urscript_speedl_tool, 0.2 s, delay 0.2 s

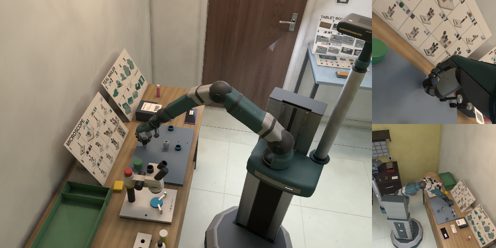R -181 1245 1273, 3 100 8, -96 0 30, 22, tips 15 28 124, 24 65 125, 6 65 125. Base. Camera 1321, 2 66 75, 100 -4 0

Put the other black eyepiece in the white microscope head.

speedl(in_tool([0.000, 0.000, 0.000, 0.00, 0.00, 0.00]), a=5)
rq_move(235)
set_thumb([0.000, 0.000, 0.000])
set_index([0.000, 0.000, 0.000])
set_middle([0.000, 0.000, 0.000])
set_base([0.000, 0.000, 0.00])
